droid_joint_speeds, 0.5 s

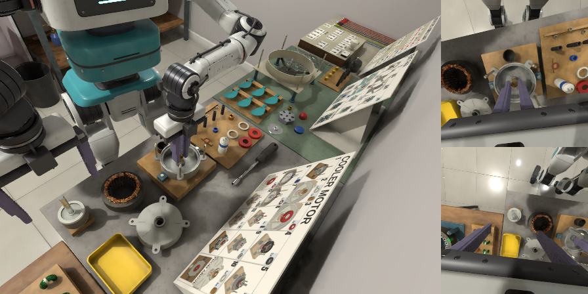R joints 101 58 -97 102 96 -90 33, 459 -300 170, 0 0 -100, -20 98 0, 128. L joints 76 10 -84 87 76 -92 83, 445 -8 69, 0 0 -100, -14 99 0, 19. Torso joints 376. Base. Camera 815 -254 654, -43 48 -76, 62 77 13

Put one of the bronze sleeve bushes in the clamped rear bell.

[0.00, 0.00, 0.00, 0.00, 0.00, 0.00, 0.00, 0.00, -0.01, 0.00, -0.01, 0.00, -0.01, 0.01, 0.00, 0.92, 0.000, 0.000, 0.000, 0.000]
